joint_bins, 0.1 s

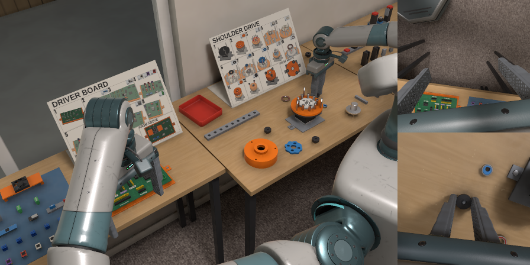R joints 96 80 -112 87 92 -74 12, 502 -656 22, 0 0 -100, 11 99 0, 28. L joints 121 64 -88 117 117 -110 58, 447 363 358, 0 0 -100, 0 100 0, 128. Torso joints 641. Base. Camera -40 654 1046, 51 -54 -66, -77 -63 -8

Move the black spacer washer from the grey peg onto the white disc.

130 129 129 129 128 125 128 0 128 128 128 128 128 128 128 255 128 128 128 128
